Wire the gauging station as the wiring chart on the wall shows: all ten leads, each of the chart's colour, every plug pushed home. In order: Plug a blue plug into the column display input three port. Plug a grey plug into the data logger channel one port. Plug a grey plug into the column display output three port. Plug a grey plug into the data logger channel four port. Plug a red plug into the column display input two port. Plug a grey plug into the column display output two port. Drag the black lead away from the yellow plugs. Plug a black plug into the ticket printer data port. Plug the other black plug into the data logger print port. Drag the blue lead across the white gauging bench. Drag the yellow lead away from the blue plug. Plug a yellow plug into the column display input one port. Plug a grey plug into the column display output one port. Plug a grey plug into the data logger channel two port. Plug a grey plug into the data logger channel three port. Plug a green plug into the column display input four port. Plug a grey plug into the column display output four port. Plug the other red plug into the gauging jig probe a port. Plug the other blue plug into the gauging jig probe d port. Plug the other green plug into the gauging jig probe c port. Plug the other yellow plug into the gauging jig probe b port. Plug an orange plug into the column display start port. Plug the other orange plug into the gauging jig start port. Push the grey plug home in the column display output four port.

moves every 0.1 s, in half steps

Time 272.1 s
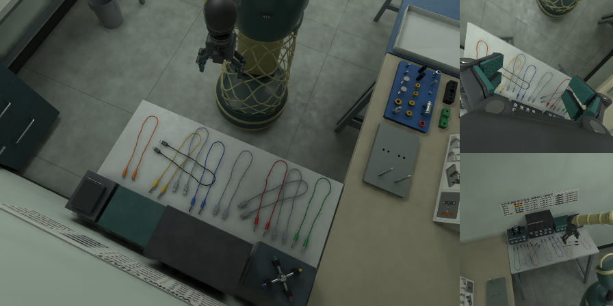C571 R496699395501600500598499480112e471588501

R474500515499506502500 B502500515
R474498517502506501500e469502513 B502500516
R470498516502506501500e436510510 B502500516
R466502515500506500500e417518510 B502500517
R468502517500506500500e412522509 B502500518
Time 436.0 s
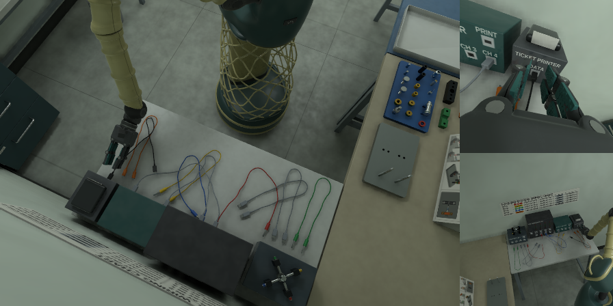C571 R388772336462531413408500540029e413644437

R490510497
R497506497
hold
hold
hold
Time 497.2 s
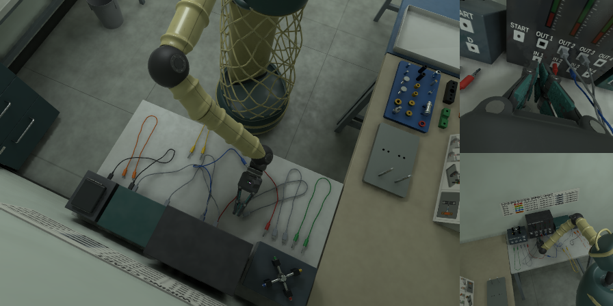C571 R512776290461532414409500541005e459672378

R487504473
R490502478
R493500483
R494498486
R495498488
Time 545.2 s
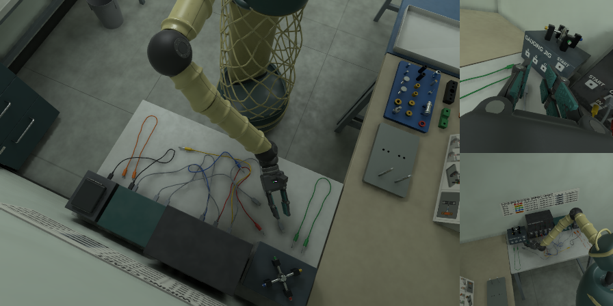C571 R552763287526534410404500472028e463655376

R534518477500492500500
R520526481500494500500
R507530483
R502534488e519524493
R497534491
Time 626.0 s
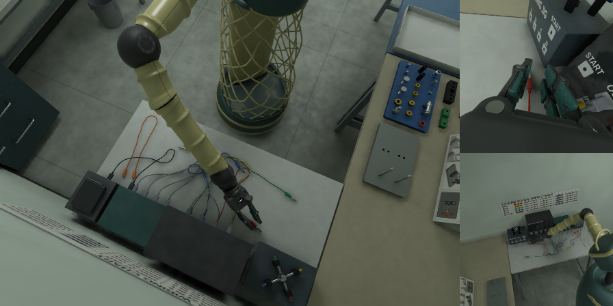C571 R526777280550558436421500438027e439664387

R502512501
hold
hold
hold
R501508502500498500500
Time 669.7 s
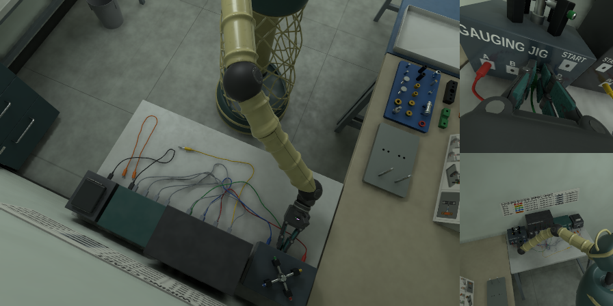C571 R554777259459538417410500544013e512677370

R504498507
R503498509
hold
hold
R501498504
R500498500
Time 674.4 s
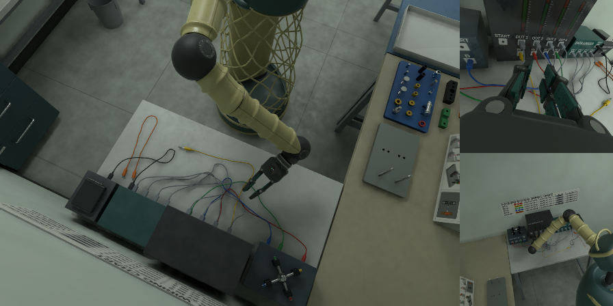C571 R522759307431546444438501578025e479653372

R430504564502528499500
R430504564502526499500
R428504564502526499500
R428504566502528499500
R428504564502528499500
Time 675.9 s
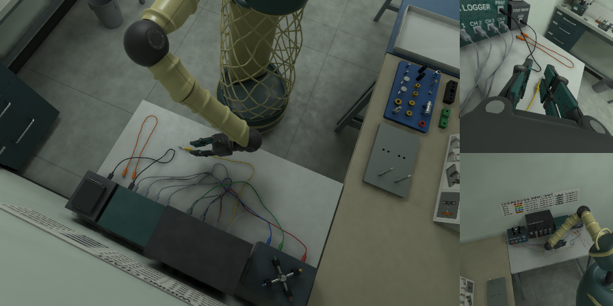C571 R469768351410544503501495600025e447654383

R456514535503518503500e499484502
R465512527503516503500
R477516520503514503500
R485524516501512504500
R491526508500510506500
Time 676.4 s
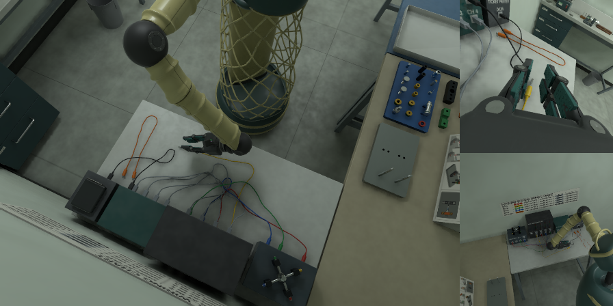C571 R462773357410541515514493599025e446655383

R499528504500508506500e534510483
R502526501501506504500e542504479
R504518499501504502500e536504484
R502510501499504502500
hold
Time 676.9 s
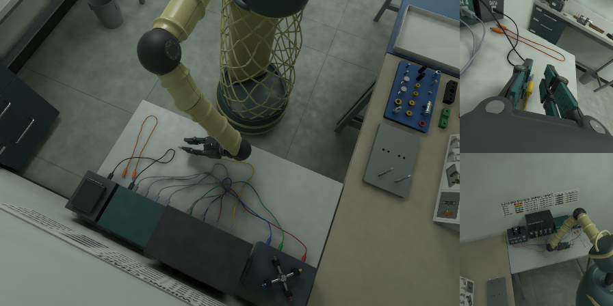C571 R462779357409537520519493598025e455658379

R501496498500500500500
hold
R502500501
R502508501
R500518500
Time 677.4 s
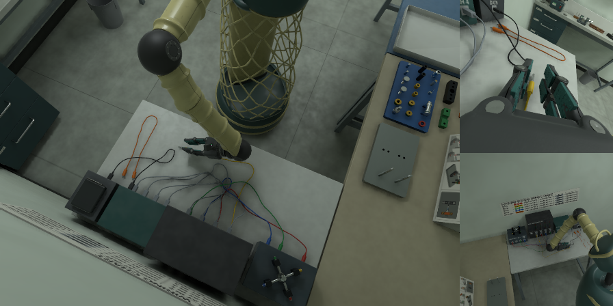C571 R462780357409537520519493598025e455658379

R500522500
R499522502
R501518502
R501514502
R499512502
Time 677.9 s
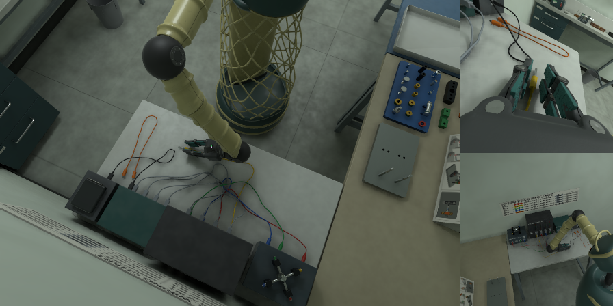C571 R462785357409537520519493598025e457662378

R500510500
hold
R502500501
R502500501500500500483
hold
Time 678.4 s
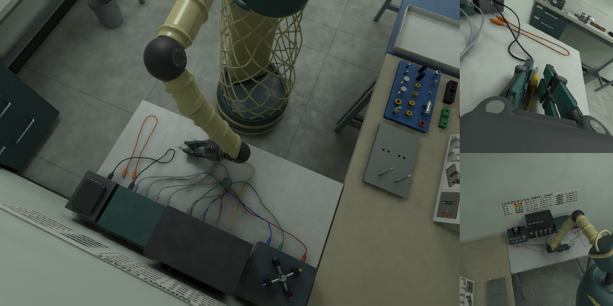C571 R461786357409537520519493598014e458663378

hold
hold
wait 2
R501484502
R502468501
R504456499
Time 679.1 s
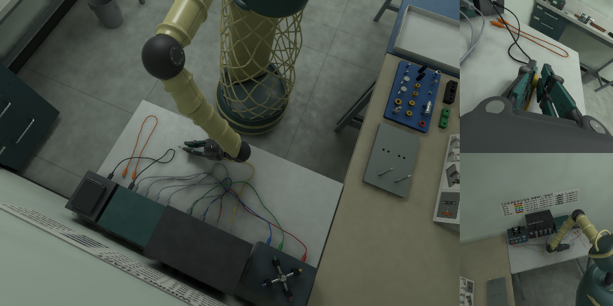C571 R462783357409537520518493598013e456661378

R508448500499498498500
R520442498497490495500
R531436495494482494500
R542430492494478494500
R549426490494474492500
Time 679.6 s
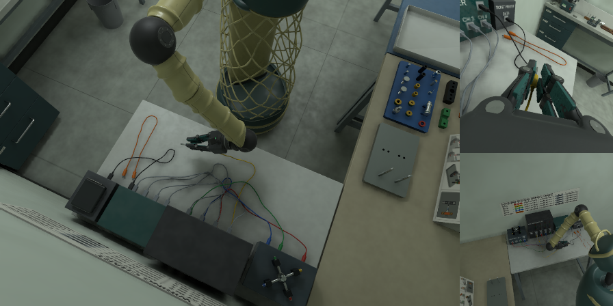C571 R468767356410542507506496600013e453647381

R554428487494474492500e492446512
R555432485494474494500
R561438479497474497500
R567440472500474500500
R570442469500472500500
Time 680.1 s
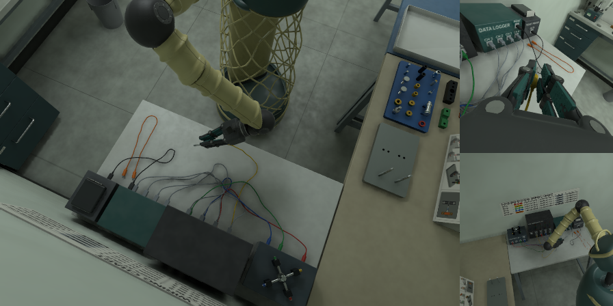C571 R484750351413547484481500598013e455634382

R568444470500472500500
R567444472500472500500
R568446470500472500500
R571456465499472502500
R574466462498472501500
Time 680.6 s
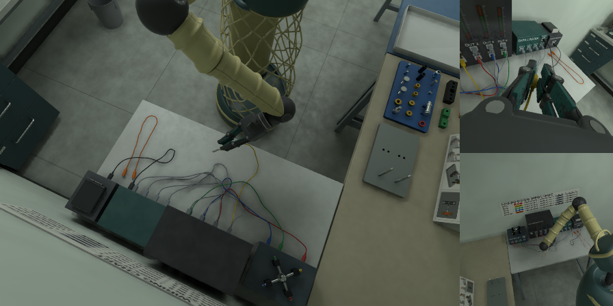C571 R502735342420547462456500590013e465623382

R577476459498472501500
R578482457498472501500
R579484453497470503500
R581484454497470503500
R581486454498470501500
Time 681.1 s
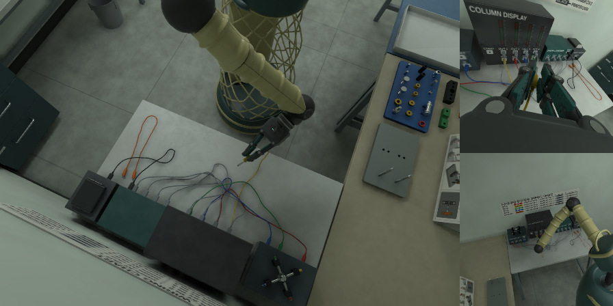C571 R523730330432544441435500576013e480618380

R580488451498470501500
R574500449498472501500
R566514447498476501500
R559532443498480501500
R555542442498484501500
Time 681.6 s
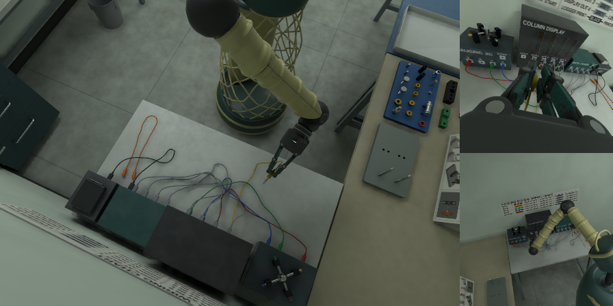C571 R542732316446541427419500559013e493620377

R554548441498484501500
R552546440498482501500
R552546440498484501500
R552548440496484499500
R551548442496484499500
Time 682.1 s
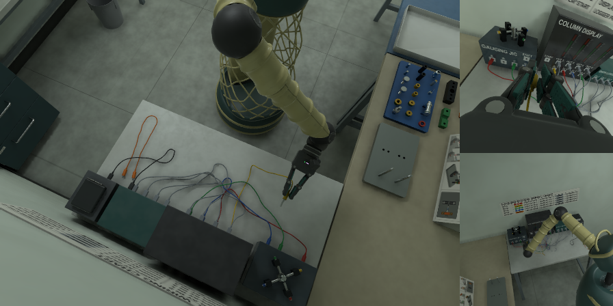C571 R557745300456539419412500548013e506633373

R549548442498484501500
R538550445498488501500
R525556447
R516556448e533556493
R513554452498498499500
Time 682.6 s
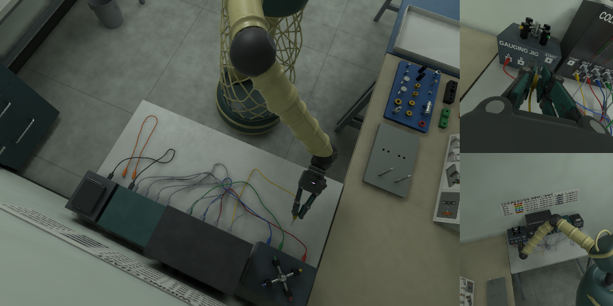C571 R566759285462537415409499541013e517647370

R510550455
R509548457
R508542459498500499500
R509540463
R508538467
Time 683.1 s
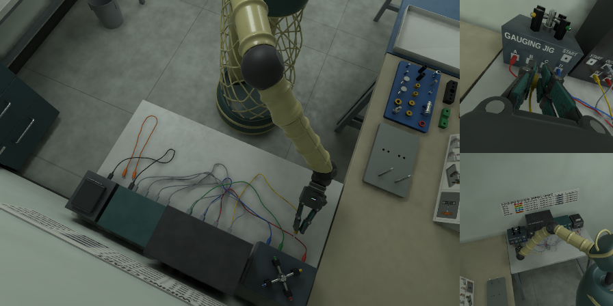C571 R569771274462536415409500541013e524662370

R506534468498500499500
R502526473
R499520475
R495514475
R494510479
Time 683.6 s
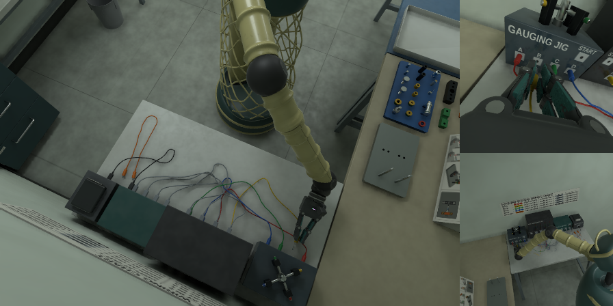C571 R570777266462535414409500541013e528672371

R495504488
hold
hold
R500498500499500502500
hold
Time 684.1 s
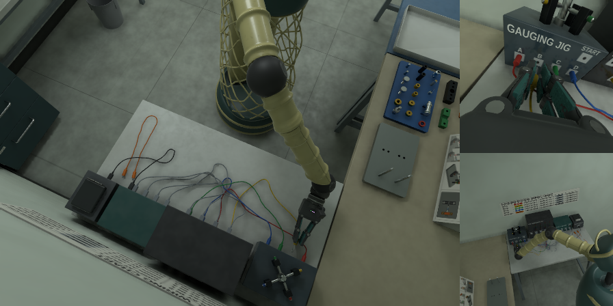C571 R570778265462535414409500540013e528673371

hold
hold
hold
R497500495
R493500488
R493500488
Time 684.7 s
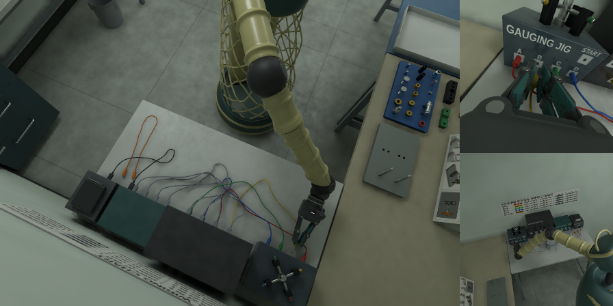C571 R569778263462535414409500541013e529674372

R494500492
R497498495
hold
hold
hold
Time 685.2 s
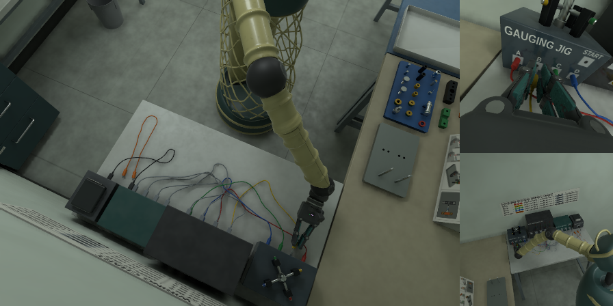C571 R568778262462535414409500540013e528674372

R500498500502498499500
R499496498505496497500
R497494495505496497500
R497496495
R498498493
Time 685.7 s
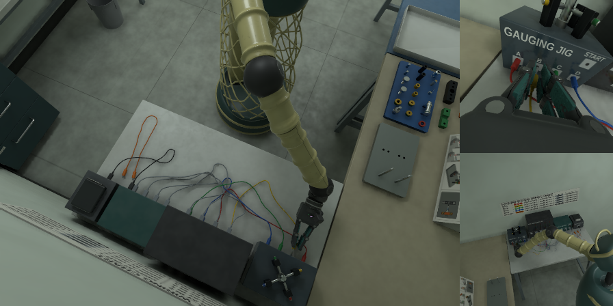C571 R568777261464538415408500538013e526672371

R498500493
hold
R500498500
hold
hold
R497500495
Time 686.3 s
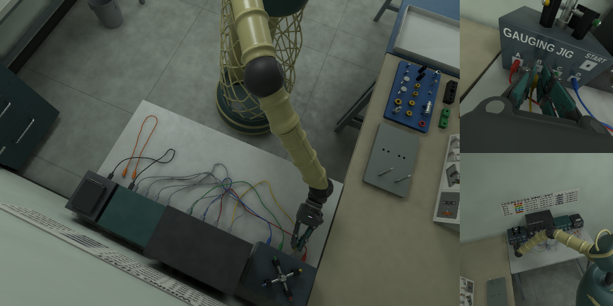C571 R567777260464538414408500538013e526673371

R493500489
R494500486
R494500486
R494498486
R495498484
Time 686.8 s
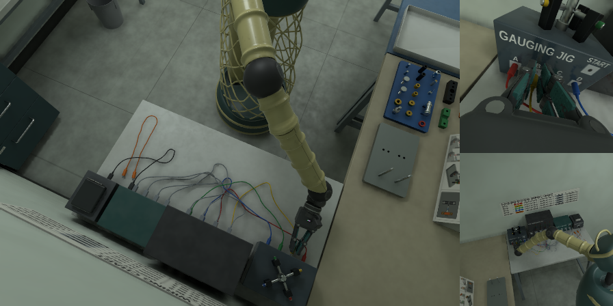C571 R566777256464538415408500539013e526674371

R495498488
hold
hold
R498500493496498501500
hold
R497498491
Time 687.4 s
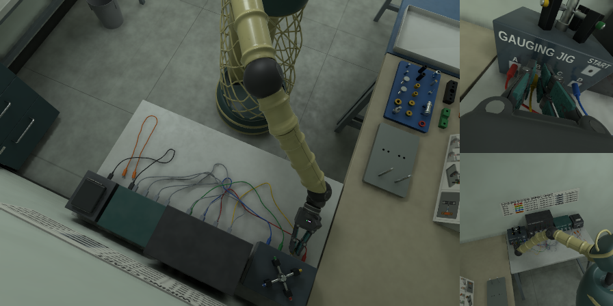C571 R566777256464537414408500538013e526675371

R495498488
hold
hold
R500498494
R501498498496500501514
R502498501496500501508
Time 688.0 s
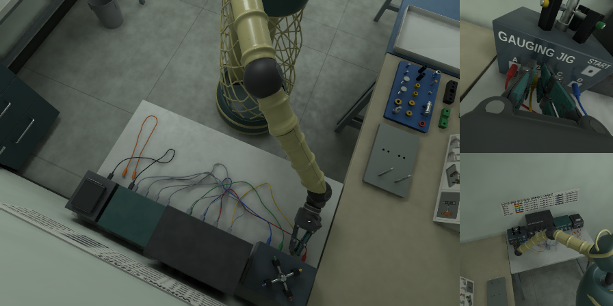C571 R566777256464537414408500539015e526675371

hold
hold
R500500500
R500502500499502502500
R500502500498504501500
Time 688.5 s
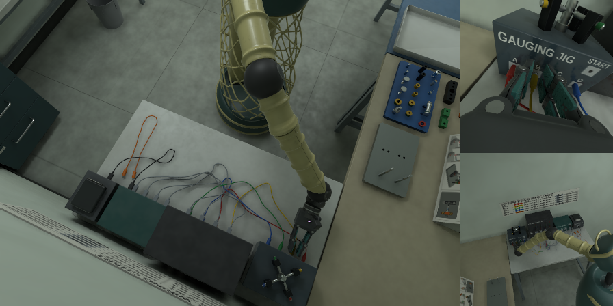C571 R565778256464536414408500539021e527676371

R502502501498506501500
R501502502498506501500
hold
hold
hold
R500500500
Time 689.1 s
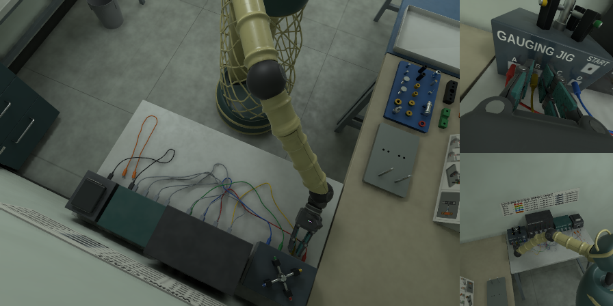C571 R566778256460534415409500542021e529678372

R500500500500500500486
hold
hold
hold
hold
R499498496
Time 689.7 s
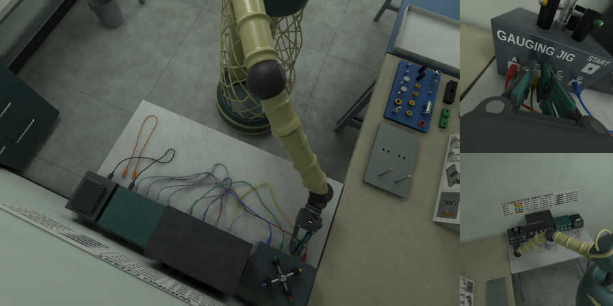C571 R566778256460534415409500542013e529678372

R497498491
R494498486
R491500483
R490500478
R489498480
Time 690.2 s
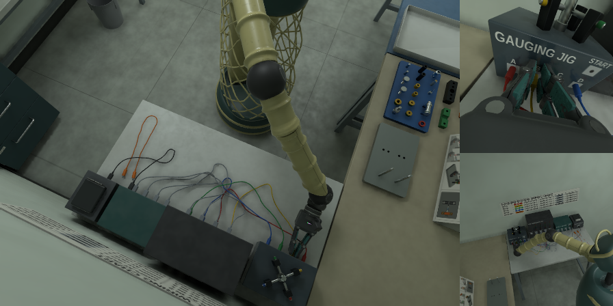C571 R565778254460535415409500542013e529679372

R494498486
hold
R497498491
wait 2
R496498493
R497498495
R501498498
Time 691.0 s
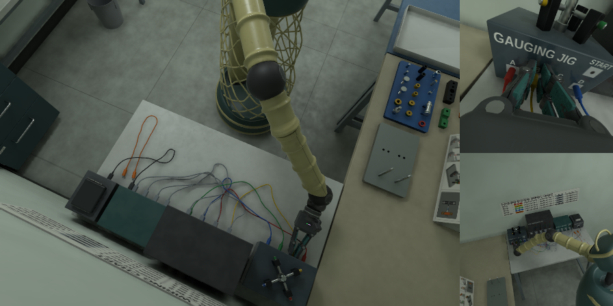C571 R565778254460535415409500542013e529679372

R500498500
hold
R500498500
hold
hold
R501498502
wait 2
R501498504500500500514
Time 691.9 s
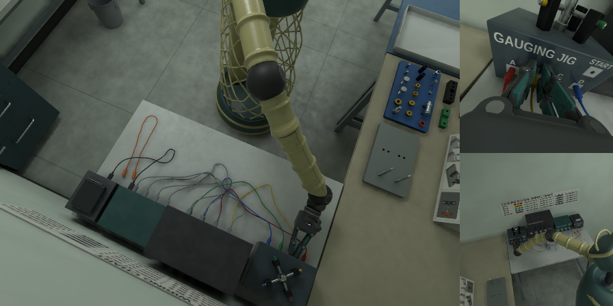C571 R565778254460534415409500542013e529679372

R501498504500500500510
hold
hold
hold
hold
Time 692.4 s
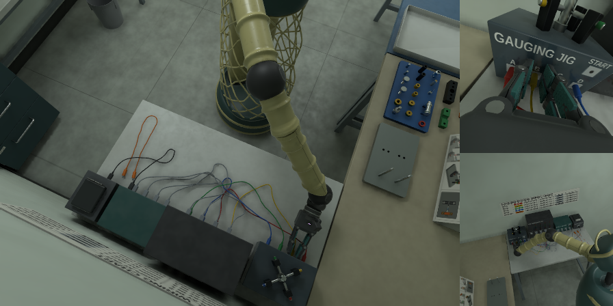C571 R565778254460535415409500542023e529679372

R505496506
R509488517
R512480529
R512476537
R512478531
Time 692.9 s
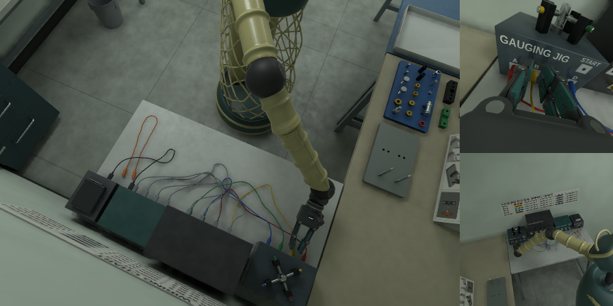C571 R567775259461534415409500542023e527673371

R505490516
hold
hold
hold
hold
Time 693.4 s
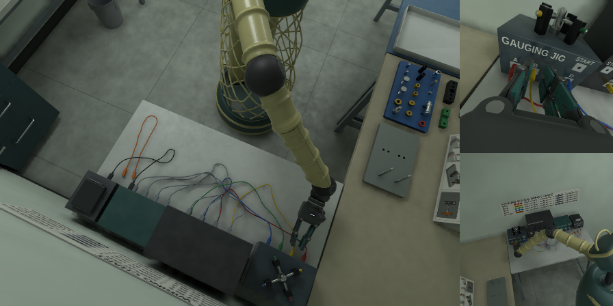C571 R567774261460535415409500542023e527671371

R493476523500498500500e487460496
R483454543500496500500
R471434554500496500500
R461428559502496499500
R455432557502496499500
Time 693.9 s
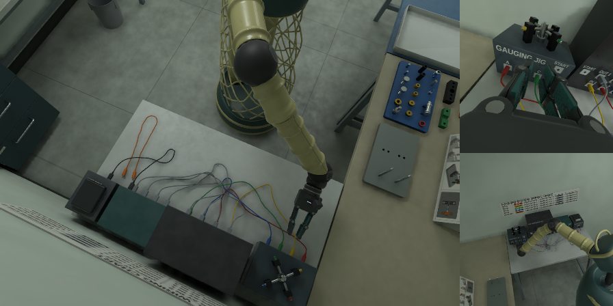C571 R562761272464535414408500539023e516653370

R448442555502496499500
R432462550502496501500
R415476545502496501500e426450511
R406486542
R404488542500498500500
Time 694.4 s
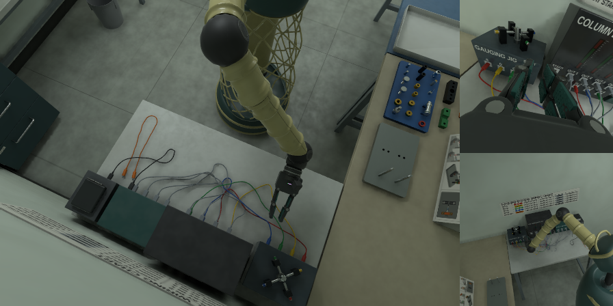C571 R543752285468536413406500535023e496637372

R404490542500496500500
R403492544
R406490542500498500500e418472523
R406490542500496500500
R408488541502496501500
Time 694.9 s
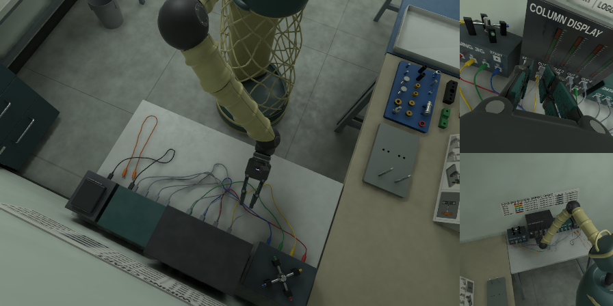C571 R517749296471537411405500531023e472629378

R407490543502498501500
R407488543500498500500e417480538
R407490543500496500500
R408490541500496500500
R409494539500496500500e416490548
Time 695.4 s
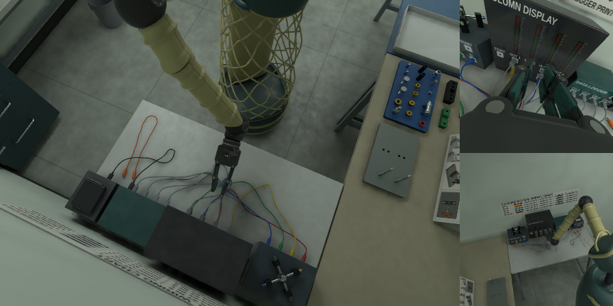C571 R492747308475538411404500528023e448624389

R406498534
R405502531499496502500
R403504531499496502500e417502558
R403502531498496499500e423500560
R401500530498496499500
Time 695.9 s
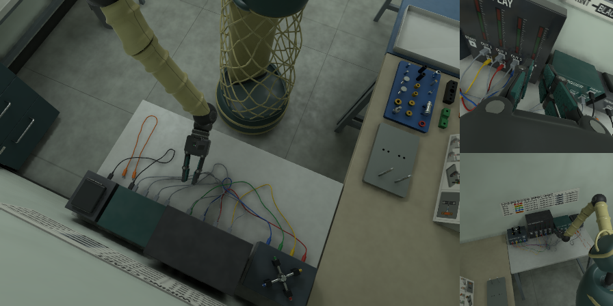C571 R465747316478537410403500524023e426624404

R403500531500496500500
R401502530499496502500e436498564
R401502530498496501500
R405502530e458490554
R410502529500498500500
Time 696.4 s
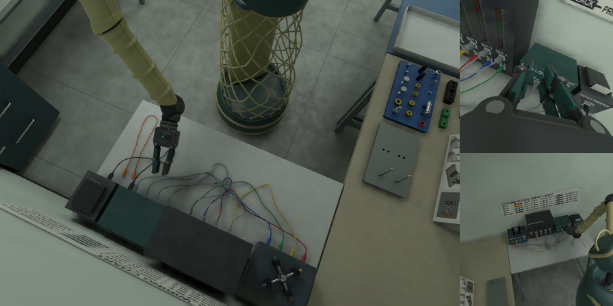C571 R439748324482536409402500520023e409623421

R415500526500496500500e480482538
R417500525499496502500
R422502524499498502500
R426506523500498500500
R438516517498498499500
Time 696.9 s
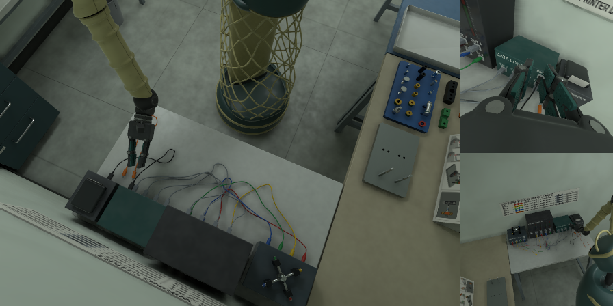C571 R416749330485536408401500516023e403619430

R449530510498498501500
R461544505498498501500
R468550501
R477550499498498501500e480556504
R484546499
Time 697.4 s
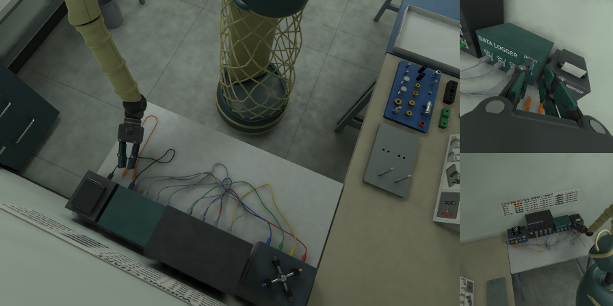C571 R405761331487534407401500514023e397631433

R491544503
R497536503
R503534505
R506528502
R508524502
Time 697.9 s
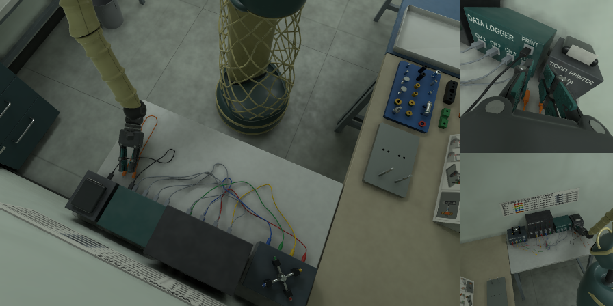C571 R403772331487534407401500513023e393643436

R509520505
R509518505
R509516505
R508508502
R508498500
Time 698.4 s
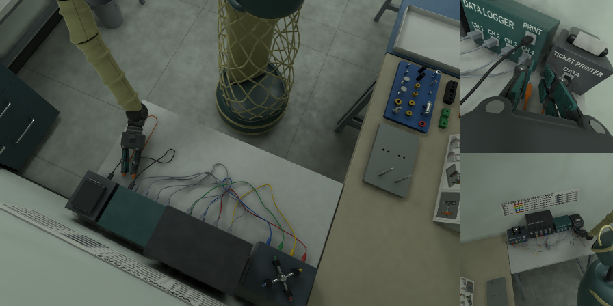C571 R403778331487534407401500514023e391648437

hold
hold
hold
hold
R508498500
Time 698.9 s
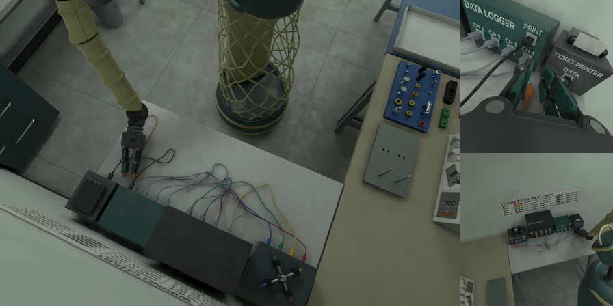C571 R403778331487534407401500514023e391647437

R511498499
hold
hold
hold
R502510499
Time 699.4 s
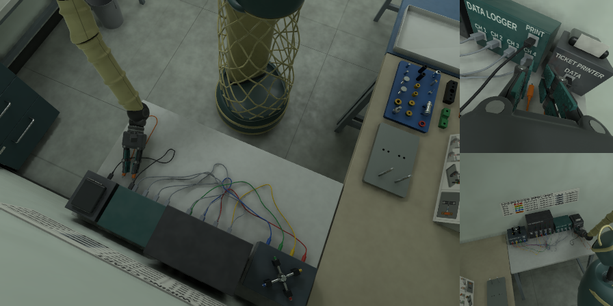C571 R404777331487534407401500514023e391648437

R502522499
R500530500
R500530500
R500526500
R500520500
